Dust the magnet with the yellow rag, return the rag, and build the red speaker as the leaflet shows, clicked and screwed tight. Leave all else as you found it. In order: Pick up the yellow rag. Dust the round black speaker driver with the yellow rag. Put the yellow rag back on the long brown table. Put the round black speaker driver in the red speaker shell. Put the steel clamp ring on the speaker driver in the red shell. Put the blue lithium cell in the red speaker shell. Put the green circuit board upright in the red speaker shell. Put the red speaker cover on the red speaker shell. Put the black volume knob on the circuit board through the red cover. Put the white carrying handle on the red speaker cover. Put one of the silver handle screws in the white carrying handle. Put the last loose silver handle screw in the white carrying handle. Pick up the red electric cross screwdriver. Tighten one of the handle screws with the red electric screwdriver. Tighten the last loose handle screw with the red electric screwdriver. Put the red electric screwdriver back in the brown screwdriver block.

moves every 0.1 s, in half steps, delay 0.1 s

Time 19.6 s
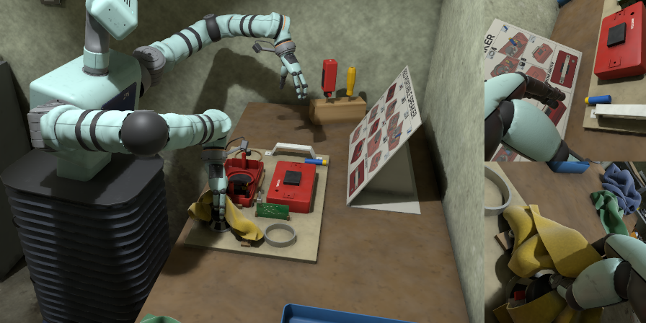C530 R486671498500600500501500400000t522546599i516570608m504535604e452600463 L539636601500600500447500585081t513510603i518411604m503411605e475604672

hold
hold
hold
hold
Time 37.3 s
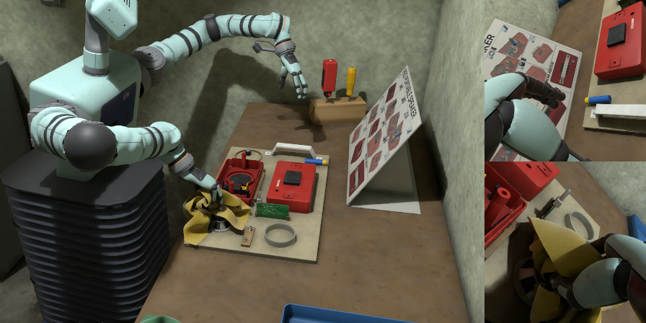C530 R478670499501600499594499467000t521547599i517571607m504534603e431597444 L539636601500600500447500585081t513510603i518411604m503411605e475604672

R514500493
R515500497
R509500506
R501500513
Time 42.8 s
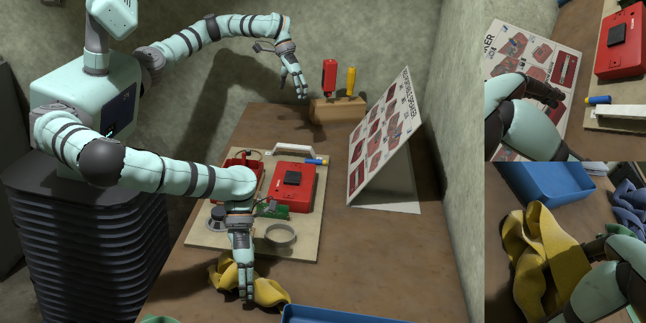C530 R501680444500600500501500400080t513492604i520588605m505585606e436606445 L539636601500600500447500585081t513510603i518411604m503411605e475604672

Rt500501500i500499500m500500499
R496476501t500507501i500493501m500493500
R496446501t500508501m500490500
R498420502t500507500i500494500m500495500
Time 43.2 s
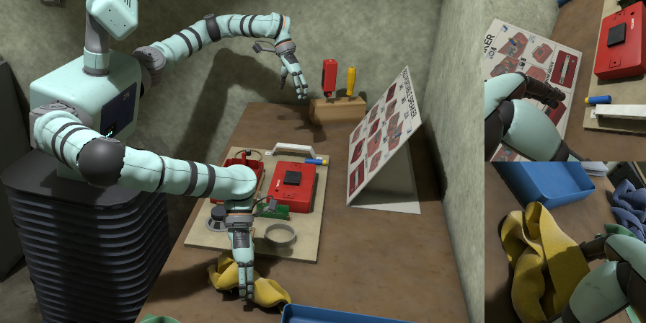C530 R501678444500600500501500400080t513493604i520586605m505586605e435604445 L539636601500600500447500585081t513510603i518411604m503411605e475604672

R498400502t500504500i500497500
R494404509500492500500t500513501i499493501m500494500
R492422519500480500500t501523500i499488501m500487500
R490452528500472500500t500498500i500499500m500499500
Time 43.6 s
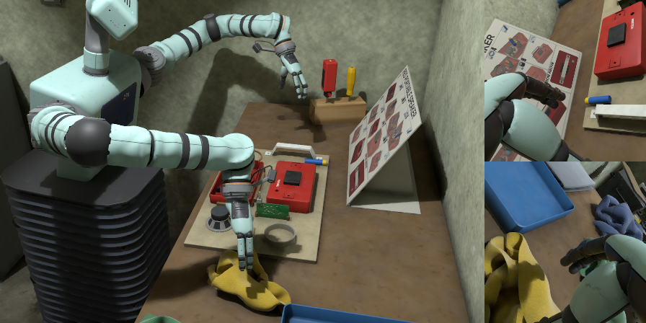C530 R500658445501600500504500400064t513502605i520579606m506580605e431594445 L539636601500600500447500585081t513510603i518411604m503411605e475604672

R489484534500468500500
R488500536500464502500i501506499
R488504536502464502500
R488502536502464500500
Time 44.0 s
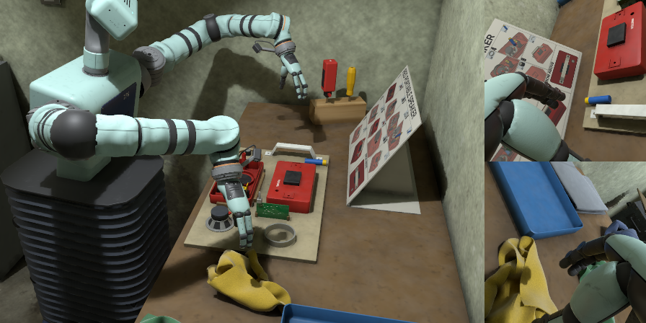C530 R498653452500600499528499404062t513502605i520577606m506578605e426590443 L539636601500600500447500585081t513510603i518411604m503411605e475604672

R488502536500464498500
R488504538500464500500
R488504538502464500500
R488502536502464500500
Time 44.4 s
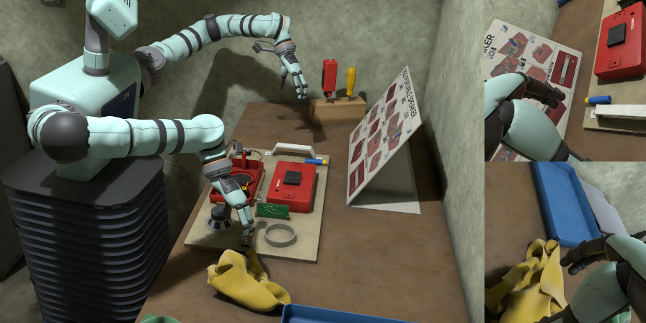C530 R496654460500600499553499415065t513500605i520578605m506578605e423590441 L539636601500600500447500585081t513510603i518411604m503411605e475604672

R487502534500464500500
R486504536500464500500
R488504536502464500500
R488502536502464500500
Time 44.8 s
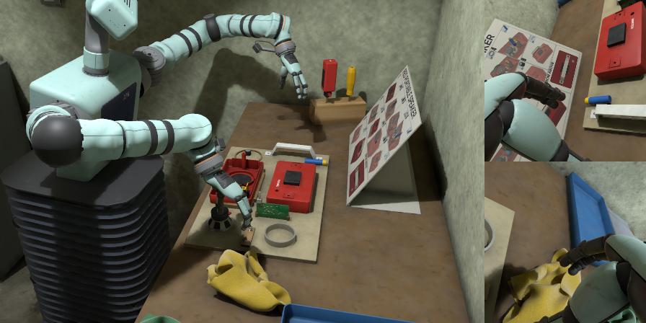C530 R494656469500600499575499434065t513500605i520578605m506578605e419591439 L539636601500600500447500585081t513510603i518411604m503411605e475604672

R488502536500464500500
R488502538500464500500
R488504538502464500500
R488504536502464500500
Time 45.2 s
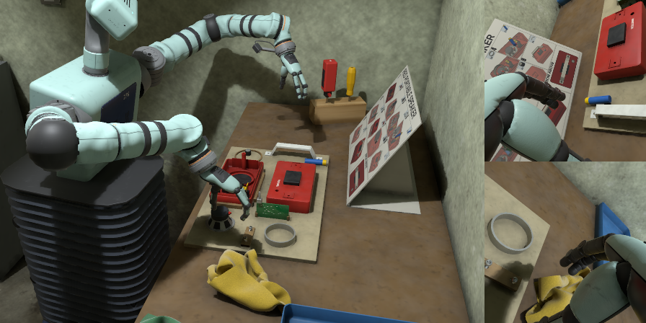C530 R492657477500600499590499457065t513500605i520578605m506578605e417592438 L539636601500600500447500585081t513510603i518411604m503411605e475604672

R488502536502464500500
R488502538500464500500
R488504538500464500500
R488504538502464500500
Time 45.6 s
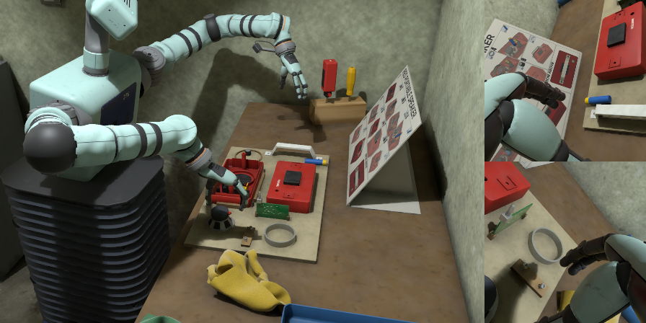C530 R490658485500600499599500484065t513500605i520578605m506578605e417593437 L539636601500600500447500585081t513510603i518411604m503411605e475604672

R486502536502464500500
R489502534500466498500
R489502532500468498500
R490502527502474500500
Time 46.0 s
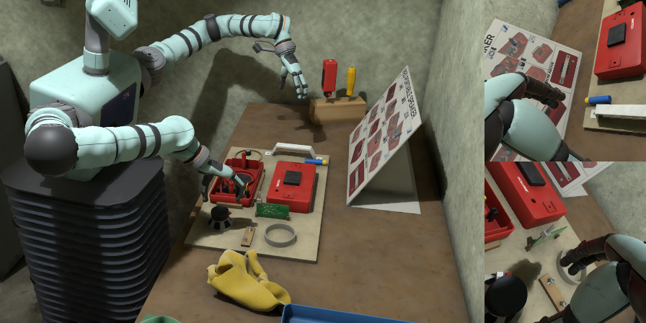C530 R488659494501600499599499511065t513500605i520578605m506578605e417594437 L539636601500600500447500585081t513510603i518411604m503411605e475604672

R494500519502482500500
R496500509500490500500
hold
hold
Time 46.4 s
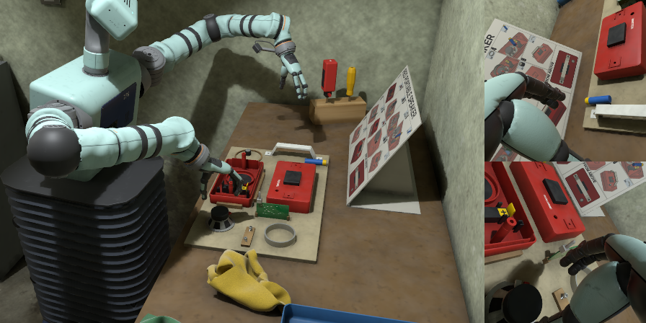C530 R487660498500600500597500526065t513500605i520578605m506578605e418595437 L539636601500600500447500585081t513510603i518411604m503411605e475604672

R494518501
R491542502502502500500
R493546503
R495542503500502500500
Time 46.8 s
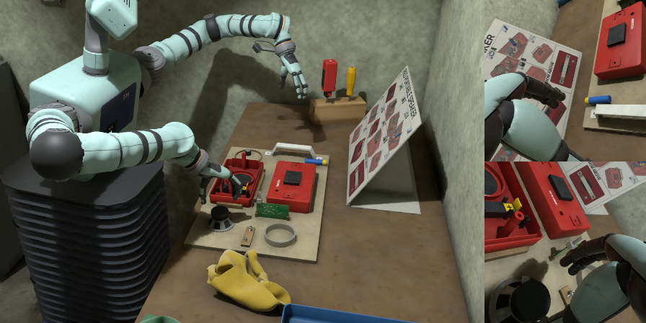C530 R486665499500600500597500526065t513500605i520578605m506578605e419598437 L539636601500600500447500585081t513510603i518411604m503411605e475604672

R496536501
R496528499
R498514500
hold
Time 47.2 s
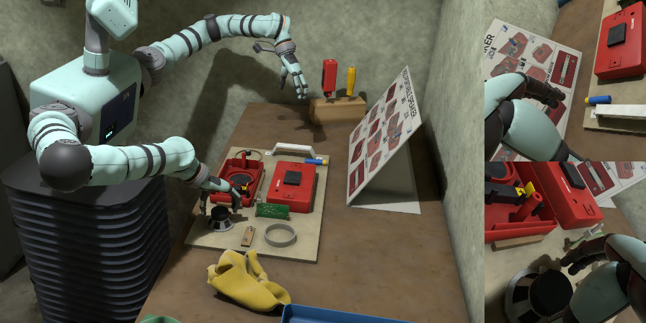C530 R485674499500600500597500525065t513500605i520578605m506578605e421603437 L539636601500600500447500585081t513510603i518411604m503411605e475604672

hold
Rt500501500i500497500m500497500
Rt500504500i500495500m500495500
Ri500495500m500495500
Rt500504500i500495500m500495500
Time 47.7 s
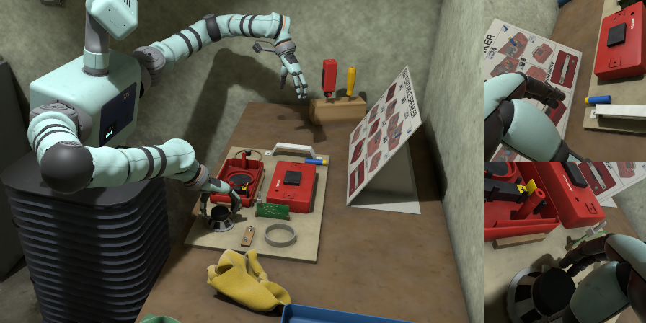C530 R485674499500600500597500525059t513502605i520575605m505575605e422603437 L539636601500600500447500585081t513510603i518411604m503411605e475604672

Rt500504500i500495500m500495500
Ri500495500m500495500
Rt500503500i500495500m500495500
Rt500503500i500495500m500495500
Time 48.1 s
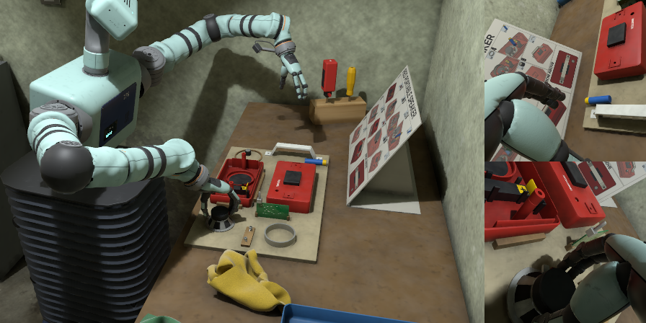C530 R485674499500600500597500525049t513506605i520569605m505569605e422603437 L539636601500600500447500585081t513510603i518411604m503411605e475604672

Rt500504500i500495500m500495500
Rt500504500i500495500m500495500
Rt500504500i500501500m500501500
Rt500504500m500502500
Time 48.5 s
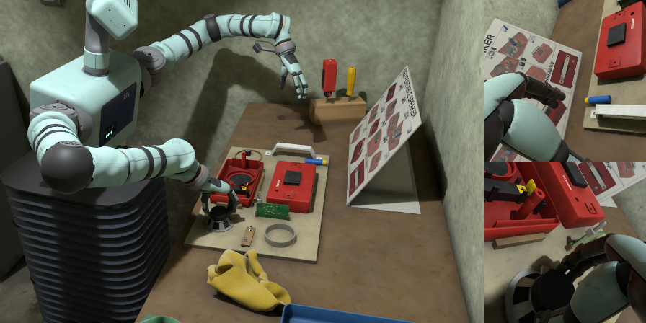C530 R485674499500600500597500525041t513511605i520565605m505565605e422603437 L539636601500600500447500585081t513510603i518411604m503411605e475604672

Ri499498500m500498500
Rt500510498i499493499m500493498
Rt501517497i499489499m500490498
Rt501518496i499490498m500490497
Rt501519496i499489498m500489497
hold
Rt501519496
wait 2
R498472500
R498446500500504500500
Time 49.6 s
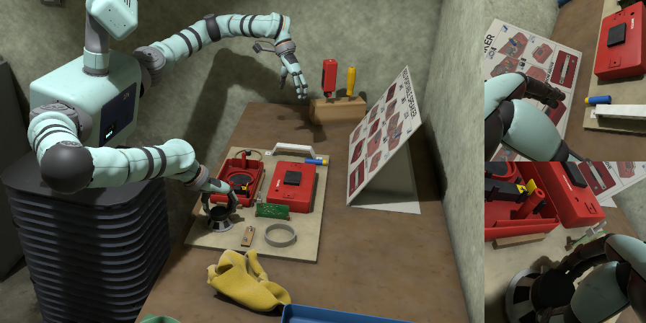C530 R486674499500600500597500525036t513513604i520562605m506562605e422603437 L539636601500600500447500585081t513510603i518411604m503411605e475604672

R498442502500516500500e497466505
R496448501500528500500e504470511
R496454501500534500500e510476512
R498460502500536500500e514476513
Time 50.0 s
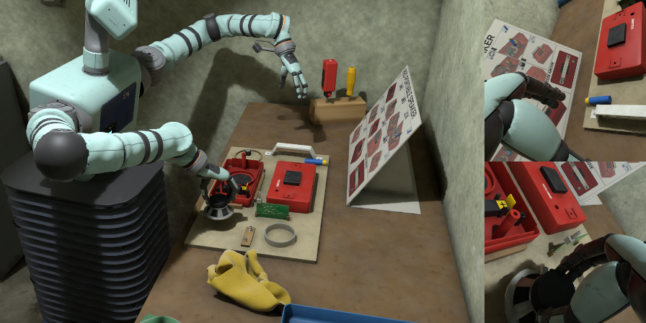C530 R485663499500600500599500513036t513513604i520562605m506562605e420596438 L539636601500600500447500585081t513510603i518411604m503411605e475604672

R501462504500536500500
R502468511500536500500
R502478519500538500500
R504488528498538500500
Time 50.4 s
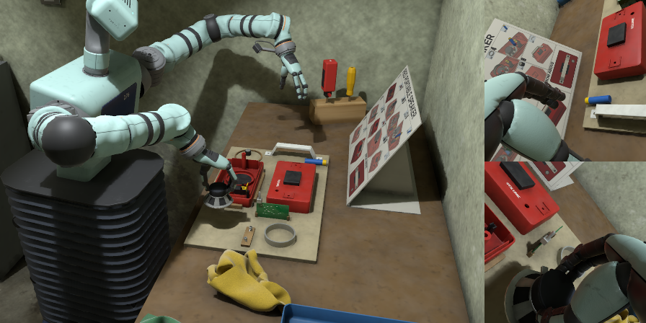C530 R486656500500600501599500485036t513513604i520562605m506562605e424591442 L539636601500600500447500585081t513510603i518411604m503411605e475604672

R507492534498536500500
R506494538500536500500
R506496538500538500500
R508494537500538500500
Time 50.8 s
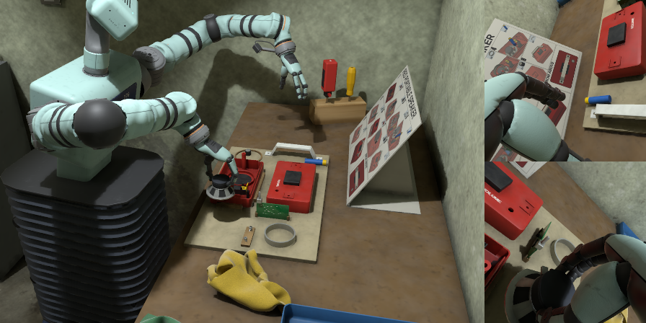C530 R487655507500600500590500457036t513513604i520562605m506562605e437588452 L539636601500600500447500585081t513510603i518411604m503411605e475604672

R507496536500536500500
R505496536500536500500
R507496536500536500500t502520496m499490498
R507496536500536500500
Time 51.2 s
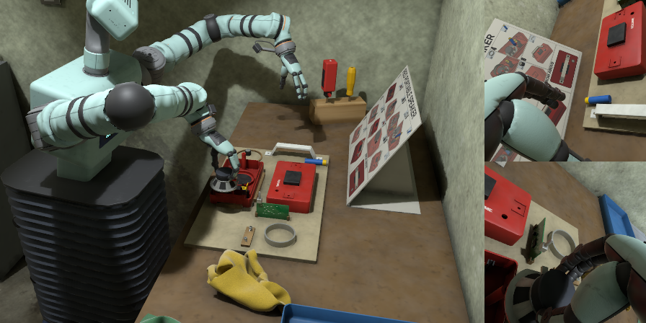C530 R489655515500600500574500433036t513513604i520562605m506562605e447586465 L539636601500600500447500585081t513510603i518411604m503411605e475604672

R507496534500536500500
R505496532500536498500
R504496528500536498500
R503496525500536500500
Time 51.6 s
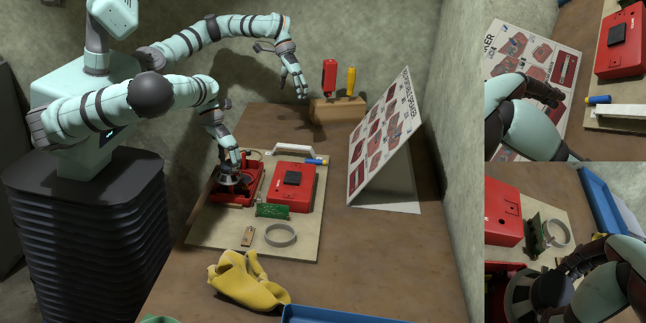C530 R491655523500600500552500415036t513513604i520562605m505562606e454586478 L539636601500600500447500585081t513510603i518411604m503411605e475604672

R503496523500536500500
R506496522500538498500
R504496521500538498500
R503496523500536500500
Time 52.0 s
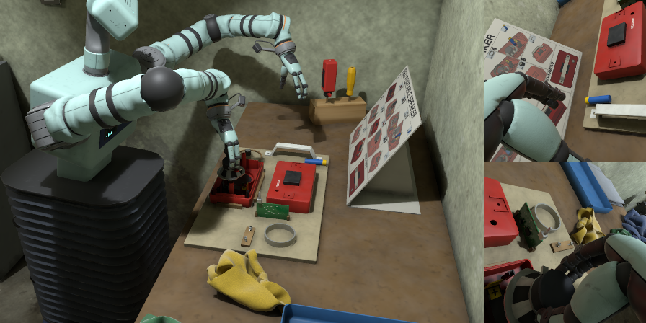C530 R493655529500600500526500403036t513513604i520562605m505562606e458587488 L539636601500600500447500585081t513510603i518411604m503411605e475604671

R503496523500536500500
R503496523500536498500e512518537
R504494521500536498500e513522535
R504496521502536500500
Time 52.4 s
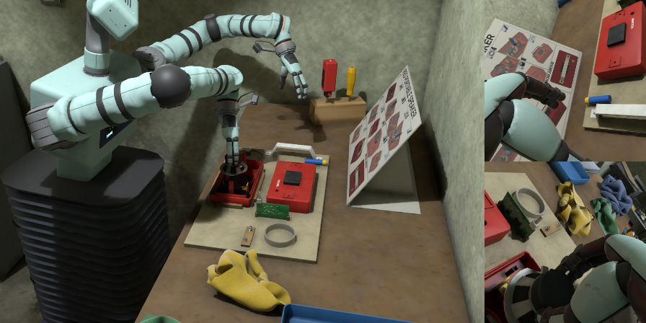C530 R494655535500600500497500400036t513513604i520562605m505562606e461590497 L539636601500600500447500585081t513510603i518411604m503411605e475605671

R503496523502536500500
R503496523500536500500
R503496523500536498500
R503496523500538498500
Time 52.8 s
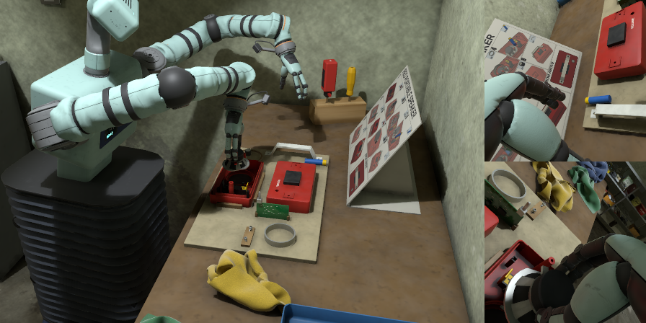C530 R495655540500600500469500405036t513513604i520562605m505562606e463593505 L539636601500600500447500585081t513510603i518411604m503411605e475605671

R504496521500538500500
R504498521500536500500
R502504521500532498500
R501512516500526498500
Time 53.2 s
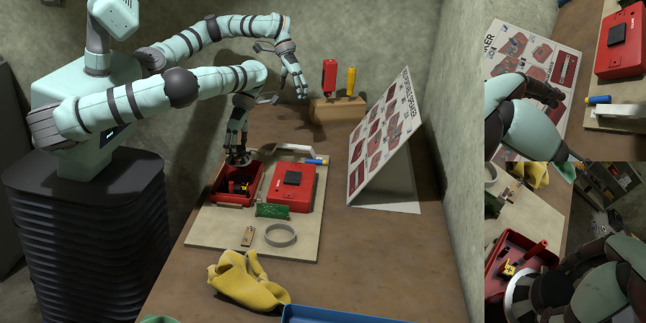C530 R497655546500600500443500418036t513513604i520562605m505562606e463596512 L539636601500600500447500585081t513510603i518411604m503411605e475605671

R498530508500516498500
R498548502500506500500
R496548499
R496536499500500498500
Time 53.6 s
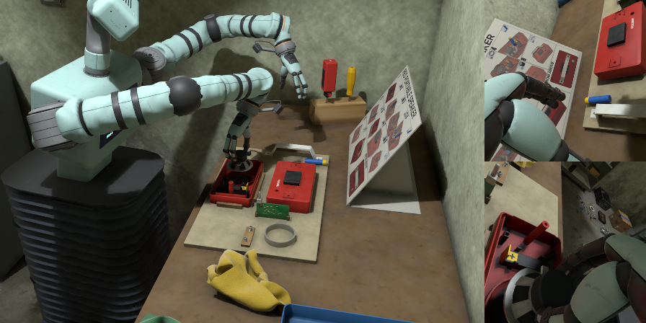C530 R497662548500600500432500426036t513513604i520562605m505562606e464604515 L539636601500600500447500585081t513510603i518411604m503411605e475605671

R496518499
hold
Rt500519496m500490496
hold
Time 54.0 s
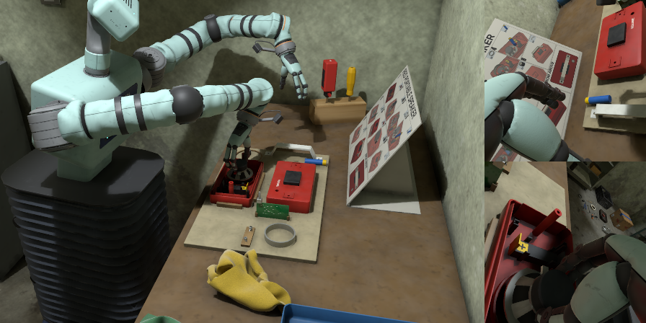C530 R497668548500600500432500426036t513513604i520562605m505562606e465608515 L539636601500600500447500585081t513510603i518411604m503411605e475605672

hold
hold
R495496497
R495494495
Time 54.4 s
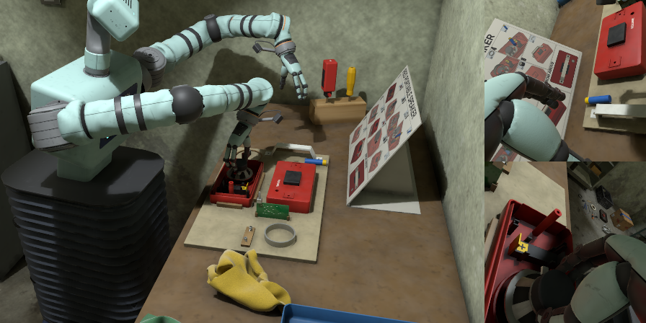C530 R497668548501600500432500426036t513513604i520562605m505562605e465608515 L539636601500600500447500585081t513510603i518411604m503411605e475605671

hold
hold
hold
R496498499
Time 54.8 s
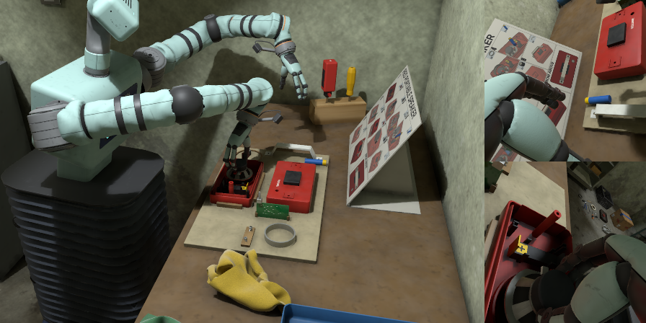C530 R497668548501600500432500426036t513513604i520562605m505562605e465607514 L539636601500600500447500585081t513510603i518411604m503411605e475605671

R496502501
R496504501
R496504499500500498500
R496504499
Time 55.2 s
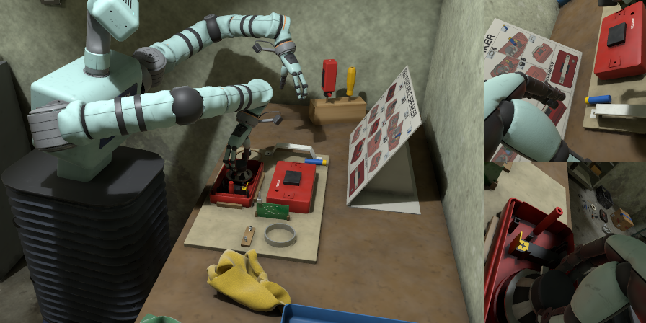C530 R497669548501600500432500426036t513513604i520562605m505562605e465608515 L539636601500600500447500585081t513510603i518411604m503411605e475605671

R496504501500498498500
R496504501
R496504499
R496504499
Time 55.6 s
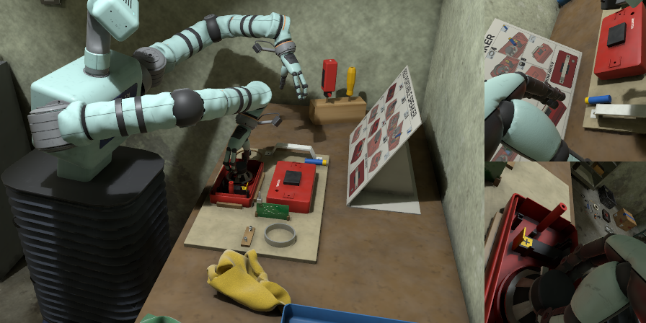C530 R497671549502600500433501426036t513513604i520562605m505562605e465610514 L539636601500600500447500585081t513510603i518411604m503411605e475605671

R496506499
R496508499
R496508499m500492498
R496494499
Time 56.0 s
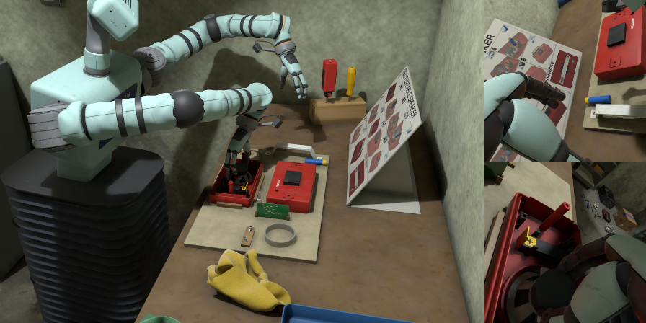C530 R498672548502600500433501426036t513512604i521561605m505561604e465610515 L539636601500600500447500585081t513510603i518411604m503411605e475605671

hold
hold
hold
hold
hold
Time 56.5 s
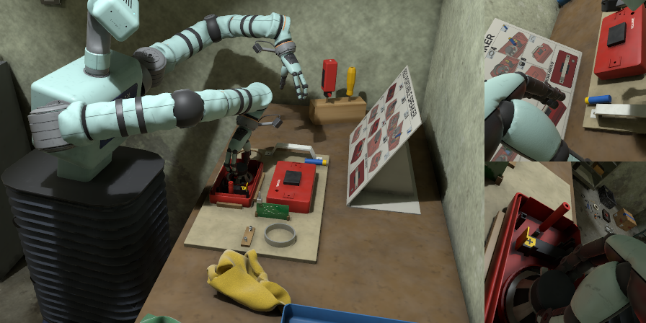C530 R498672549502600500433501426036t513512604i520561605m505561605e465610515 L539636601500600500447500585081t513510603i518411604m503411605e475605671

R496494501
R494492499
hold
R496494499
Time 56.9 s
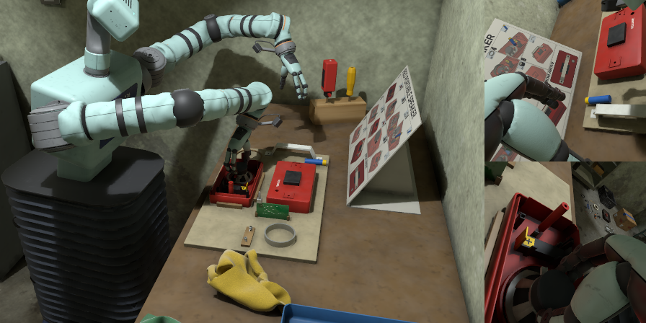C530 R497672549502600500433501426036t513512604i520561605m505561605e465610515 L539636601500600500447500585081t513510603i518411604m503411605e475605672

hold
Rt502521496
R497496497
R499496494
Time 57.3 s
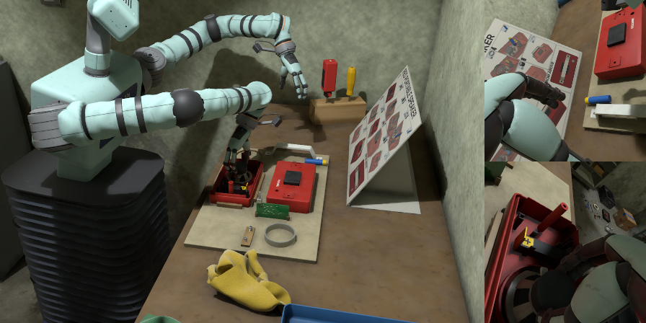C530 R497671549502600500433501426036t512512604i520561605m505562605e465610515 L539636601500600500447500585081t513510603i518411604m503411605e475605672

R499498494
R497500497496502499500
R496500501494504499500
R495502503493504496500t502520497
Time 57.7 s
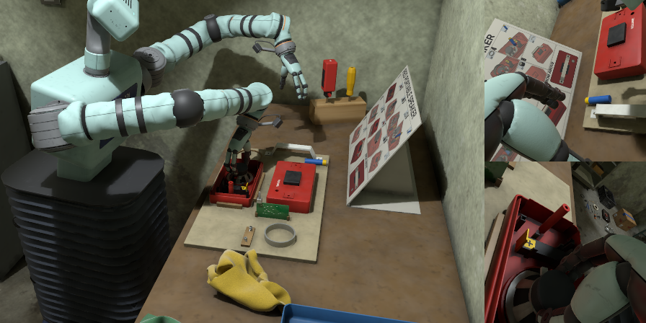C530 R498672548502600499432500426036t513513604i520561605m505562605e465610515 L539636601500600500447500585081t513510603i518411604m503411605e475605671

R496502501
R496502499496502499500
R496504499
R496504499
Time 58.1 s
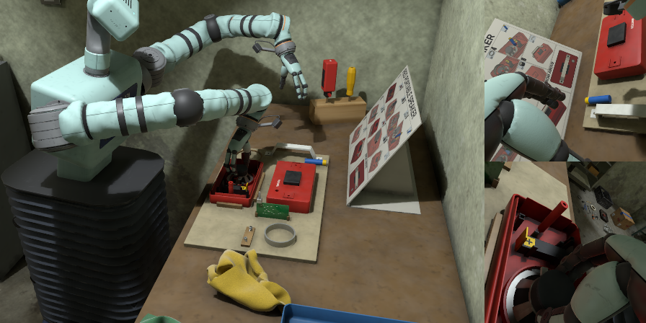C530 R498673549503600494431498428036t513513605i520562605m505562605e465611518 L539636601500600500447500585081t513510603i518411604m503411605e475605671

R497506497
R497504497
R498496500
hold
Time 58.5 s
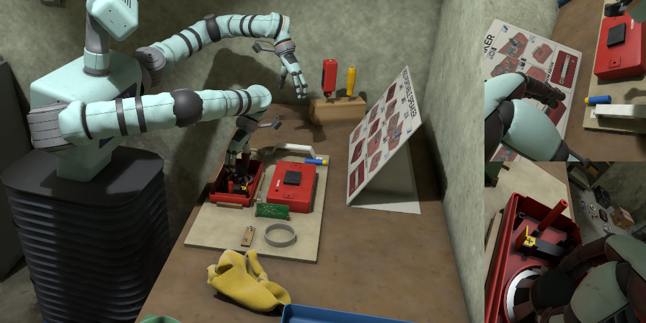C530 R497674549504600494431498428036t513513605i520562605m505562605e465611518 L539636601500600500447500585081t513510603i518411604m503411605e476605671

R497498497
hold
hold
hold
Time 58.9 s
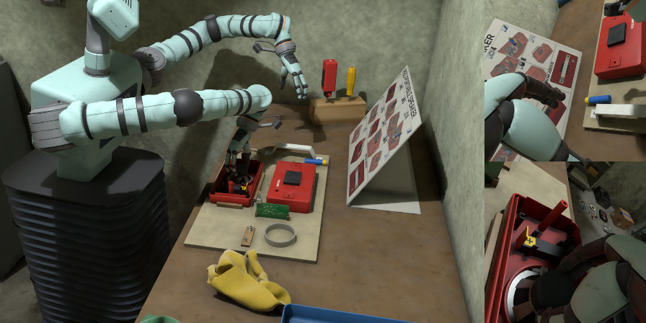C530 R498673549503600494431498428036t513513605i520562605m505562605e465611518 L539636601500600500447500585081t513510603i518411604m503411605e475605671

Rt501513498i499493499m500494499
Rt500503500i500498500m500499500
Rt500499500i500501500m500501500
Rt500499500i500501500m500501500
Rt500499500i500502500m500502500
Rt500498500i500503500m500503500
Rt500494500i500508500m500507500
Rm500507500
Rt500498500i499505500
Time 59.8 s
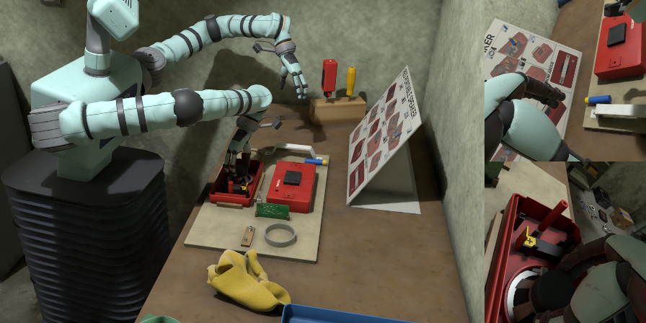C530 R498674549503600494431498428046t513508605i521567606m505567605e465611518 L539636601500600500447500585081t513510603i518411604m503411605e475605671

Rm500503500
R496490499
R496468499t500501500
R497450497
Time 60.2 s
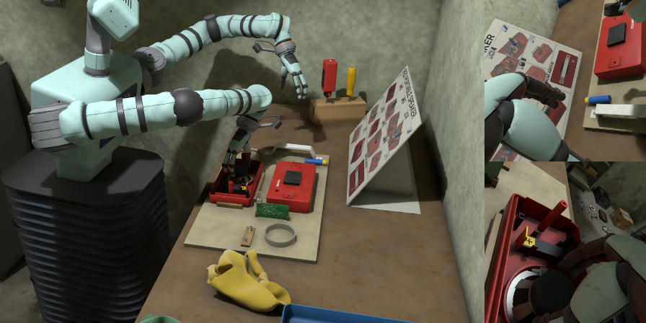C530 R498673549503600494431498428053t513506605i520571606m505572605e465611518 L539636601500600500447500585081t513510603i518411604m503411605e475605671

R497450497
R496462499
R496480499
hold
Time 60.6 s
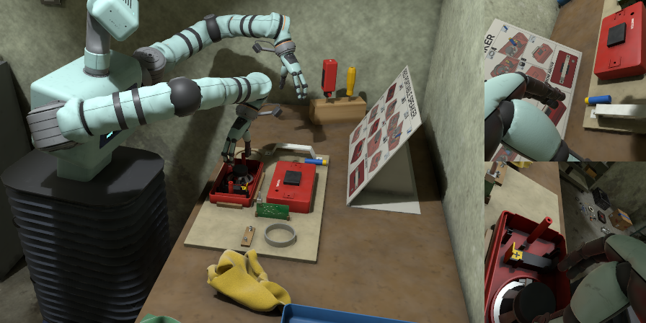C530 R498664549503600494431498428052t513506605i520572606m505572605e464604518 L539636601500600500447500585081t513510603i518411604m503411605e475605671

R497498497
hold
R498496491500496500500t500496500i500505500m500505500
R505492475500488500500t500490500i500511500m500510500
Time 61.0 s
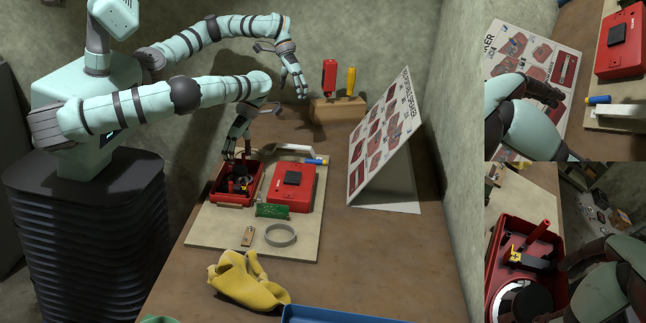C530 R498663549503600494431498428053t513506605i520572606m505572605e464603518 L539636601500600500447500585081t513510603i518411604m503411605e475605671

R512490455500478500500t500485499i500512500m500515500e501490467
R517488438502468500500t500487498i500509499m500513500e502486451
R521486429502464502500i500506499
R524486427502464502500i500505499
